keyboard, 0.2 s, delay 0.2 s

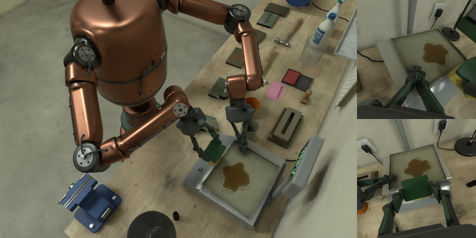R 94 892 455, 50 80 -34, -56 0 -83, 78. L 231 949 486, 13 72 -68, -98 -1 -20, 0. Camera 1979, -3 83 56, 100 4 0

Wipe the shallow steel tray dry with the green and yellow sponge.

R> d25 f16 s15 e1 x1
